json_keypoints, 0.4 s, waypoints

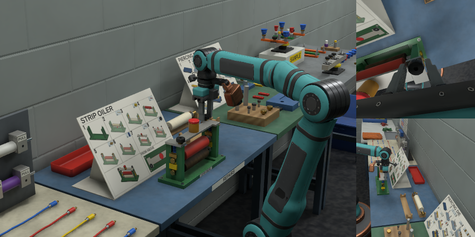R 351 -206 995, 0 -1 -100, -36 -93 0, 40. Base. Camera -169 1783 1724, 28 -90 -34, -95 -30 0
{"arm": {"points": [350.6, -205.2, 1114.7, 361.8, -177.6, 994.6, 340.2, -233.9, 994.8]}, "base": [0.0, 0.0, 0.000]}

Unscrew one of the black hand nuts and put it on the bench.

{"arm": {"points": [350.9, -206.4, 1114.9, 354.7, -196.7, 994.9, 347.0, -215.5, 994.9]}}
